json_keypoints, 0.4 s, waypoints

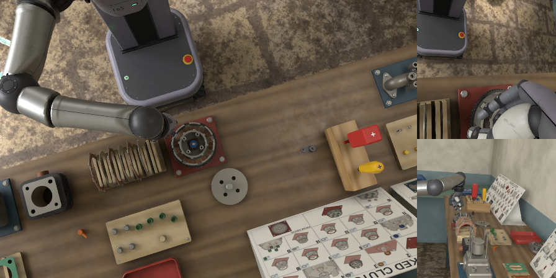R 480 -22 145, 36 -38 -85, -49 70 -51, 5, tips 12 27 105, 13 53 106, 6 36 62, -8 34 55. Base. Camera 630 71 1122, -11 3 -99, 30 96 0
{"arm": {"points": [436.9, 23.1, 247.3, 485.8, -31.0, 151.2, 473.4, -13.4, 138.3], "thumb": [12.2, 26.7, 104.7], "index": [12.7, 52.7, 106.0], "middle": [5.5, 36.3, 62.5], "ring": [-8.4, 33.9, 55.3]}, "base": [0.0, 0.0, 0.000]}

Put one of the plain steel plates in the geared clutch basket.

{"arm": {"points": [491.8, -43.7, 266.1, 504.0, -75.5, 150.4, 498.8, -51.2, 145.9], "index": [12.3, 52.7, 105.9], "middle": [5.5, 36.2, 62.5], "ring": [-8.4, 33.8, 54.5]}, "base": [0.1, 0.0, 0.000]}
